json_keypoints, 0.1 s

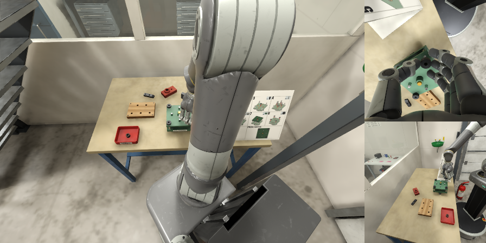R 354 -206 149, -1 3 -100, -36 93 3, 24, tips 0 -23 176, 30 16 177, 0 24 178, -30 16 177. Base. Head -36 55. Camera -1 114 795, 46 -34 -82, -59 -81 0
{"arm": {"points": [355.8, -209.1, 269.1, 362.1, -225.9, 148.5, 346.5, -185.3, 149.9], "thumb": [0.0, -22.8, 175.5], "index": [30.3, 15.7, 177.0], "middle": [0.0, 24.0, 178.4], "ring": [-30.3, 15.6, 176.7]}, "base": [0.0, 0.0, 0.000], "head": [-0.629, 0.960]}

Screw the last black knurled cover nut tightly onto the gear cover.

{"arm": {"points": [356.2, -209.0, 255.3, 359.9, -218.8, 134.9, 349.7, -192.1, 135.8], "thumb": [0.0, -17.6, 173.7], "index": [30.3, 15.9, 177.0], "middle": [0.0, 15.4, 176.3]}, "base": [-0.2, 0.0, 0.000]}
